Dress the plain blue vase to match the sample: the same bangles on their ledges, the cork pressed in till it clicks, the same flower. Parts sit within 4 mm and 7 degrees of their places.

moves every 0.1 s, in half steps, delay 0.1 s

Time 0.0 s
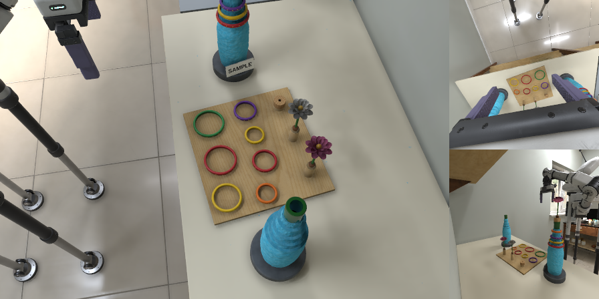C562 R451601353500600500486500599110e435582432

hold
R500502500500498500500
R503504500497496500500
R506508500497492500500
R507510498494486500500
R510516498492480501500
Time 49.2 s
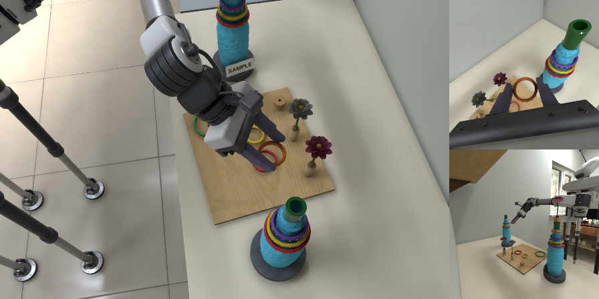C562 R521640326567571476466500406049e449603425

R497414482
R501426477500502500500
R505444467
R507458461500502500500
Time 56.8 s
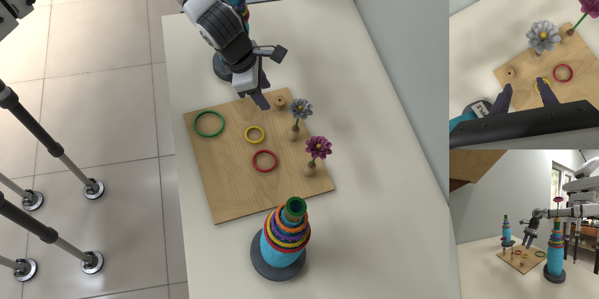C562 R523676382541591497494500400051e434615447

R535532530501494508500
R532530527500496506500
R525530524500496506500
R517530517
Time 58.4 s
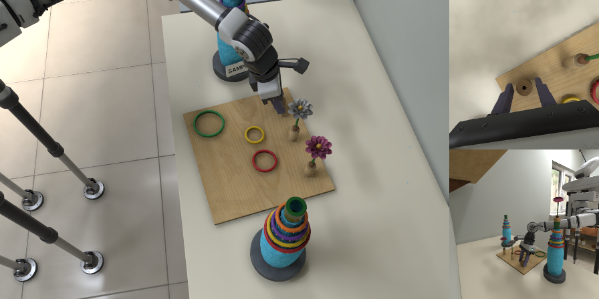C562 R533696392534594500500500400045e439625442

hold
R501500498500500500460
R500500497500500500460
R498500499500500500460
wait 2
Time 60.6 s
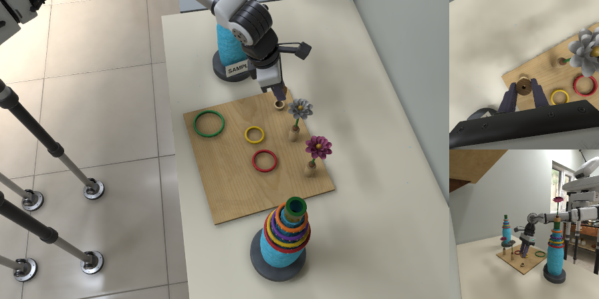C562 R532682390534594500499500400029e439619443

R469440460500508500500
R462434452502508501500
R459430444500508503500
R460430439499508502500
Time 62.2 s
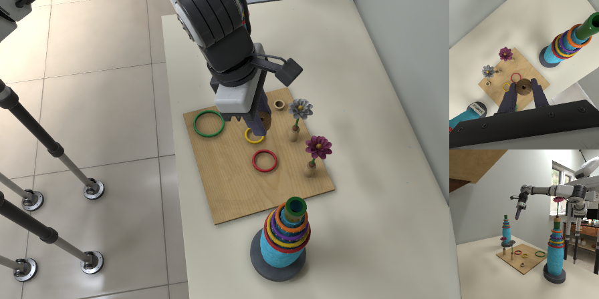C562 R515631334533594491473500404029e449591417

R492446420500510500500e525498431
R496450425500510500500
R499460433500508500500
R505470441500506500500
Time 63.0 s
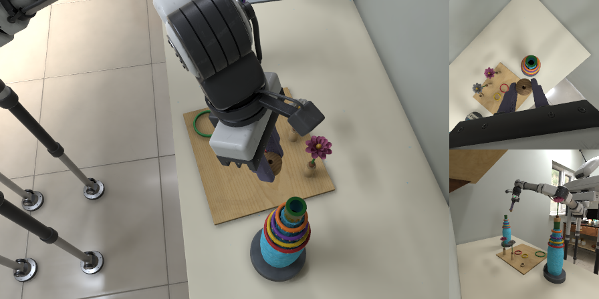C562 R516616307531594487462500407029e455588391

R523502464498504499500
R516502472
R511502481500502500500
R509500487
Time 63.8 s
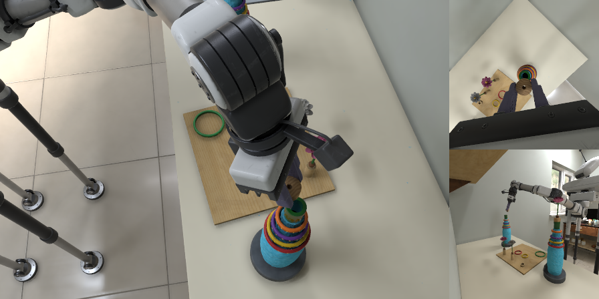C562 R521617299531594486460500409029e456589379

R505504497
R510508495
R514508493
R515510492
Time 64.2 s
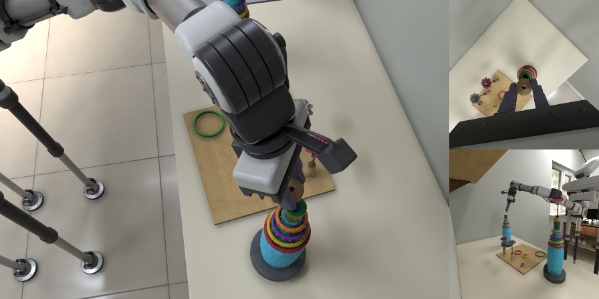C562 R523618298531594486460500409029e457590378

R515510492
R511510493
R508508497
R504510498
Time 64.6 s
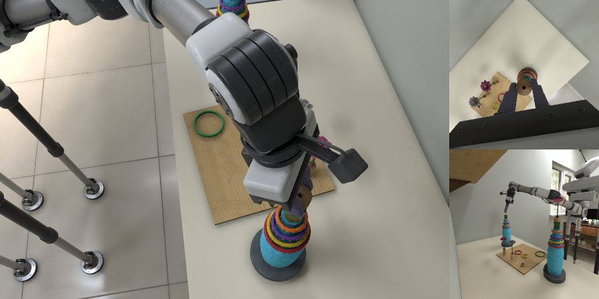C562 R525620297531594486460500409029e457591375

R501510498
R500512500
R500512500
R500512500
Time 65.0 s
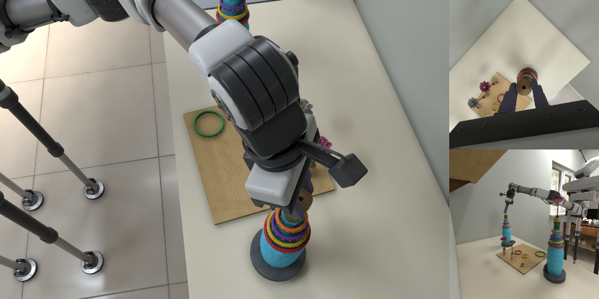C562 R526622297531594486460500408029e457592375

R500512500
R502510501
R502510501
R500508500
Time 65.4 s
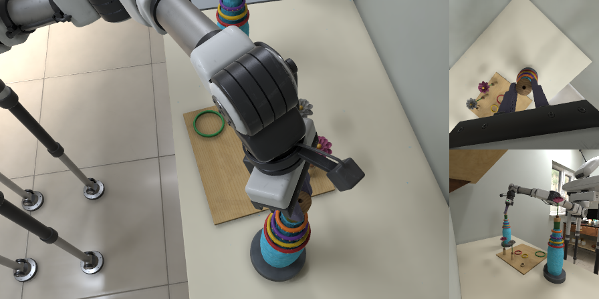C562 R526624297531594486460500409029e458593376

R501510498
R501506498
hold
hold
hold
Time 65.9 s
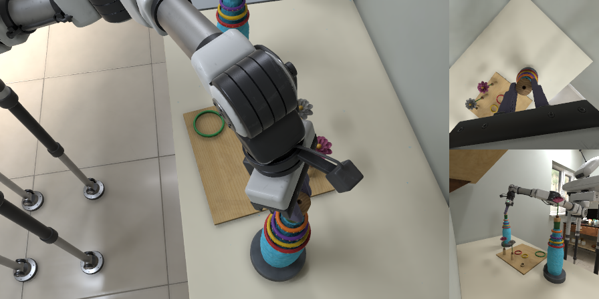C562 R526625297531594487460500408029e458594377

R500502500
R498504499
R498508499
R500508500
R501508498
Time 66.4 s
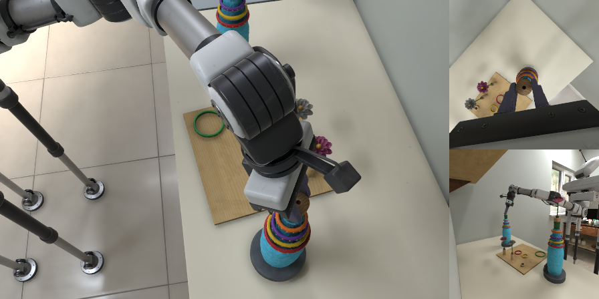C562 R525626297531594487460500408029e458594377

R501506498
R501508498
R501510498
R501510498
R501512498
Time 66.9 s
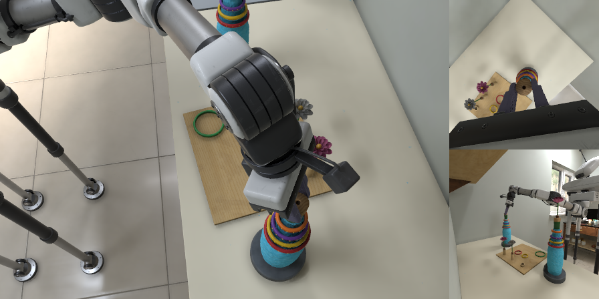C562 R525626297531594486460500408029e458594378

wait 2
R501512498
R501514498
R503518500
R502520501
R502522501
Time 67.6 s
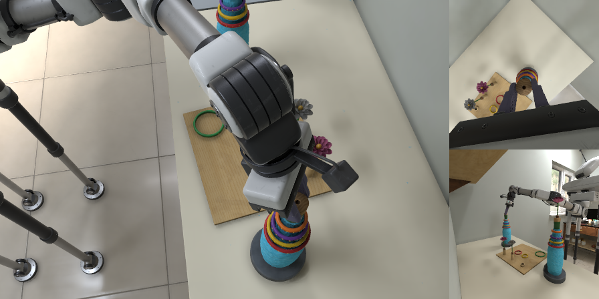C562 R525626297532594486460500408029e458594378

R502524501
R502526501
R502528501
R502530501
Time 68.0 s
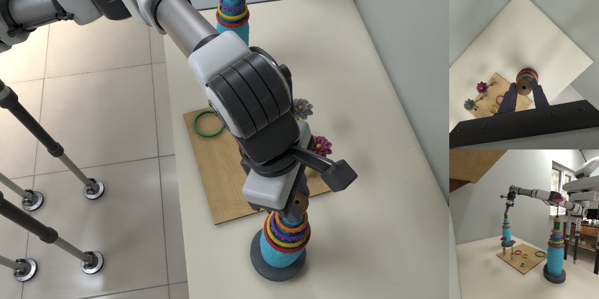C562 R525626297532594486460500408029e458594379

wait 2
R502528501
R502524501
R502518501
R502512501
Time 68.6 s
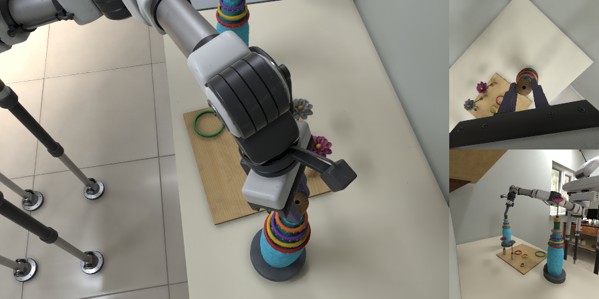C562 R525626297533593486460500408029e458594379

R502508501
R500502500
R500500500
R500498500
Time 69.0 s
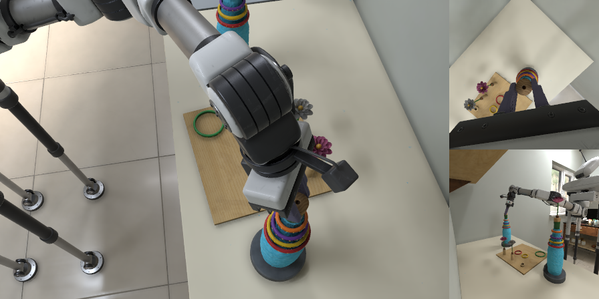C562 R525626297532594486460500408029e458594378

R500496500
R500494500
hold
hold
hold
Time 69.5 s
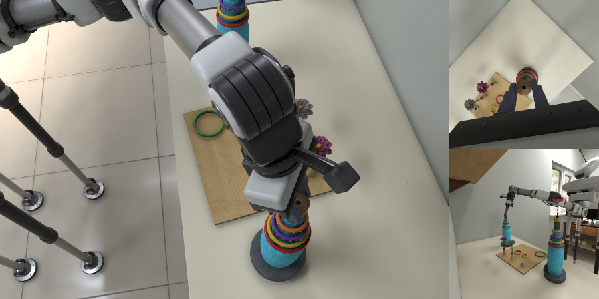C562 R526626297531594486460500408029e458594378

R499496502
R499498502500502500521
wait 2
R498500499
hold
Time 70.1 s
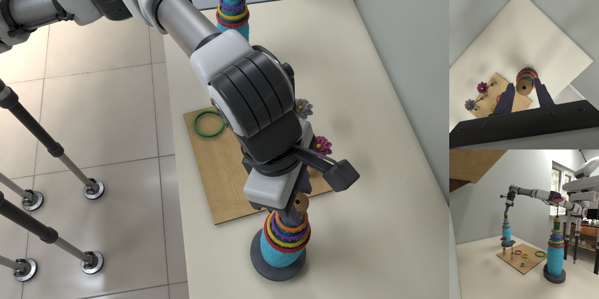C562 R525626297532594486459500409048e458594378

hold
hold
hold
R496496502
R490490505500498500500
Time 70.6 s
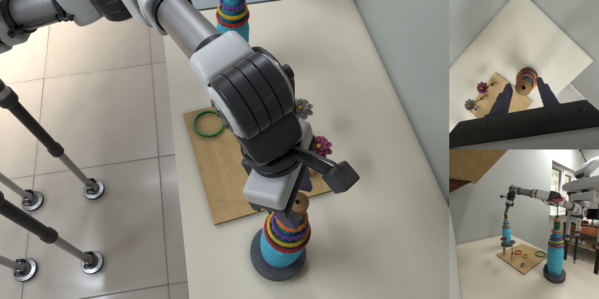C562 R525626297531594486459500409050e458594378

R481480510
R473474513498498499500
R470472514
R471476515501500498500
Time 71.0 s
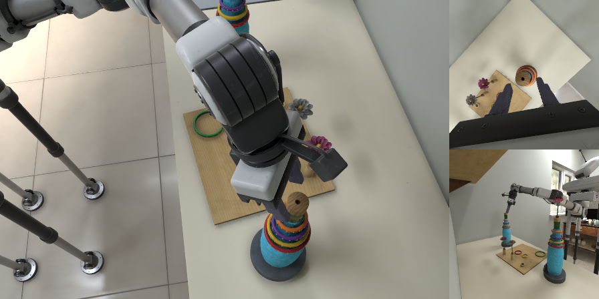C562 R521622299532594486460500408050e457592381

R478488513504508498500
R487498515508518497500
R493510515513528498500
R495516515515534497500
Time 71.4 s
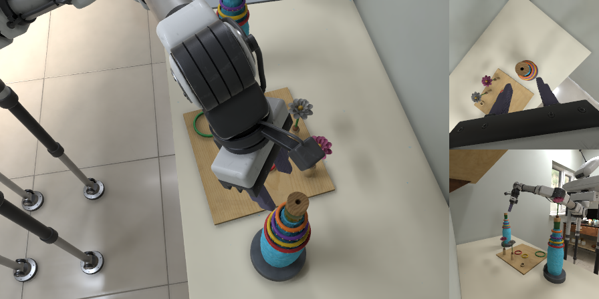C562 R517620302533593487453504412050e456590386

R497520516515536497500
R496518517515536497497
R496518517515536497497
R496518517517536496500
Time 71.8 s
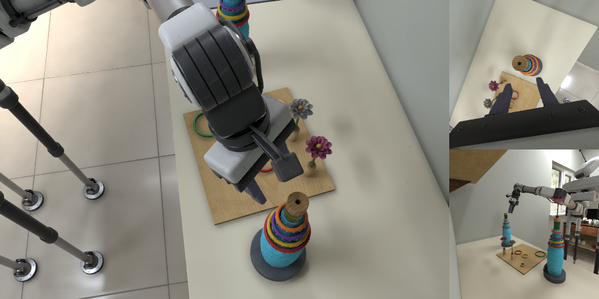C562 R516623305532594489433514427050e457591389

R496520517517536496500
R496520517515536497500
R496518517515536497500
R496518517514534496500
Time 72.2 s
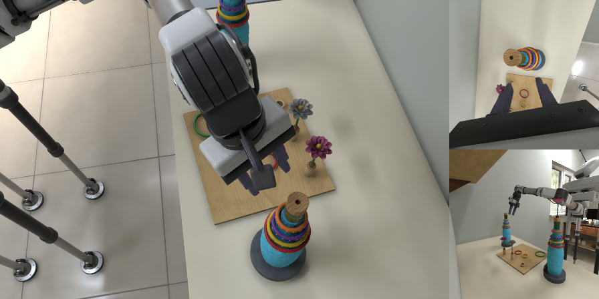C562 R516627309532594491417523449047e457592392

R494518516514536496500
R494518519515536497500
R496518517517536496500
R496518517517536496497
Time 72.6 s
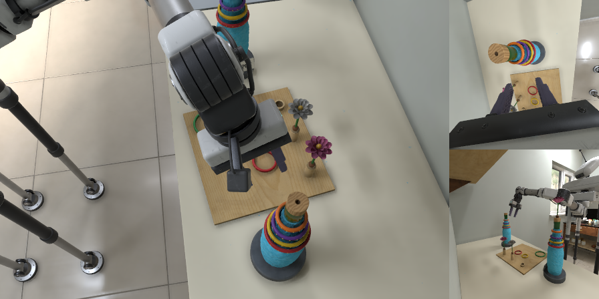C562 R515631313532594493408530474047e457593396

R496518517515536497500
R497518519515536497500
R496518517515536497500
R496518517517534496500
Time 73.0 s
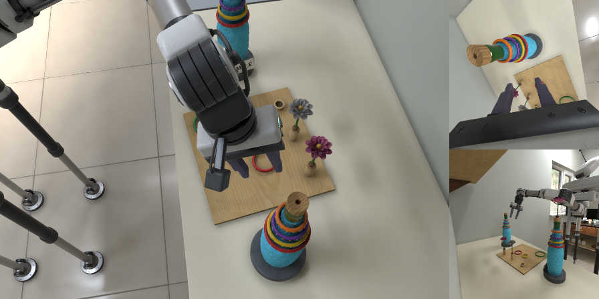C562 R514635316533594495406534502044e456594399

R496518517517534496500
R497518516514536496500
R497518516514536496500e500514518
R496518517515536497500
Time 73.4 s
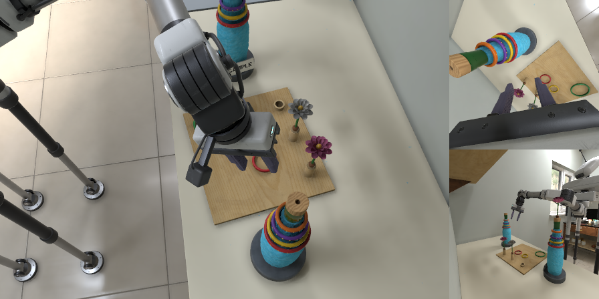C562 R513638319535594497411535529044e456595402

R494518516517536496500
R497518516517536496500
R497518516515536497500
R497518516515536497497
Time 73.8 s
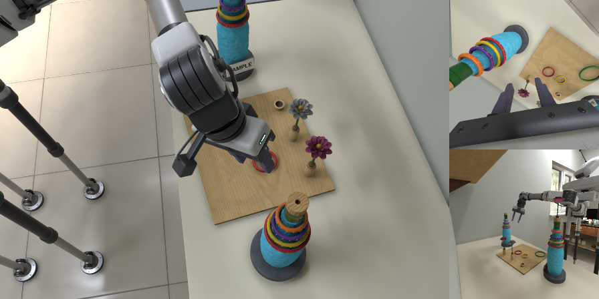C562 R512642323537593498422532554044e455596406

R496518517515536497500
R497518519517536496500
R496518517517536496500
R497518516514536496500
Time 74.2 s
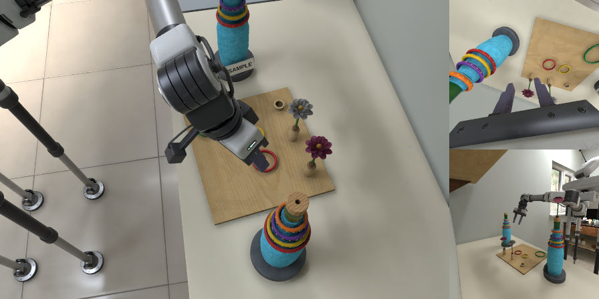C562 R512646326539592499440526575041e454597410

R497518516514534496500
R497520516515534497500
R500524516517536496500
R506530518517534496497
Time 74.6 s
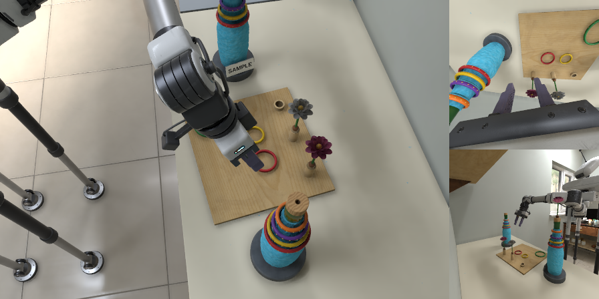C562 R511650329541591499461519590041e453598413

R514534517516524487500
R521538518515512476495
R527544518517506467500
R533550520517502465500
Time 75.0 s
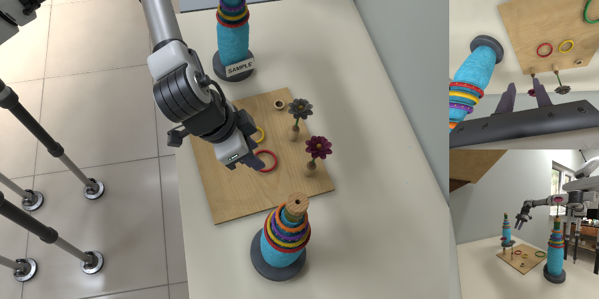C562 R514657333552586502477511597036e452599416

R537554518516502463500
R537554518516500463496
R534550516514500465500e514530483
R532546515515500468500e515536486
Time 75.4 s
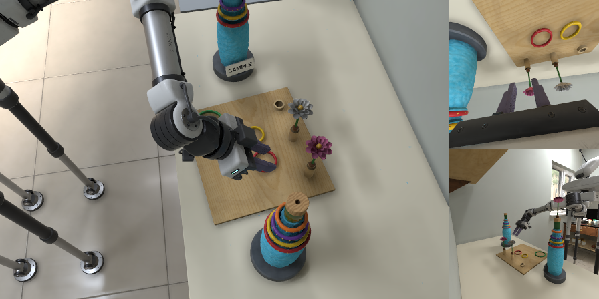C562 R522668337571569511480505598032e454601414

R529542515513502472500e513532485
R528536513511502475497
R529530512507500480500
R533526510505500485497
